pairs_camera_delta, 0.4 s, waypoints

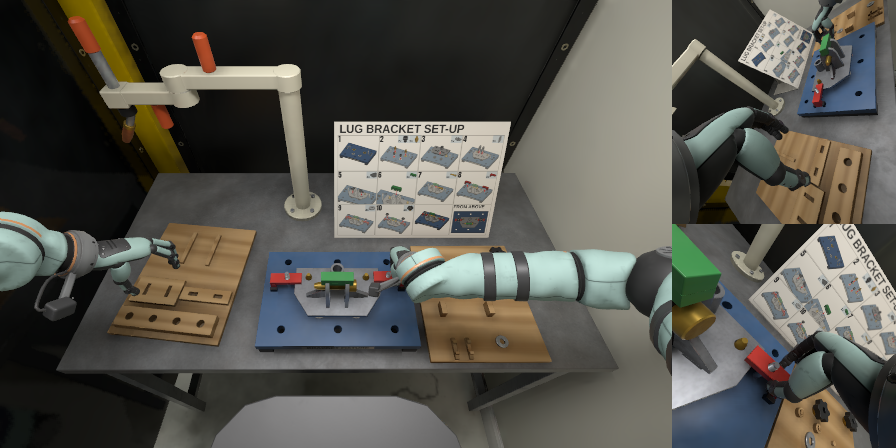R 130 114 688, 0 62 79, 1 -79 62, 10, tips 13 23 104, 13 54 105, 6 38 53. L -316 90 538, 0 63 78, -64 60 -48, 60, tips 13 -3 104, 20 -75 105, 5 -75 105. Base. Head 0 50. Camera 690, 0 -62 -78

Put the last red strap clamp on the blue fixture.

R: position x=+0 y=+6 z=+7 rotation rx=+0.1 ry=-0.1 rz=+0.0 grip=-10 thumb thumb_x=+1 thumb_y=+14 thumb_z=-4 index index_x=+2 index_y=-13 index_z=-4 middle middle_x=+0 middle_y=+0 middle_z=+0 | L: position x=+0 y=+0 z=+0 grip=+1 thumb thumb_x=+0 thumb_y=+0 thumb_z=+0 index index_x=+0 index_y=+0 index_z=+0 middle middle_x=+0 middle_y=+0 middle_z=+0 | base forward=+0 left=+0 turn_left=+0.0
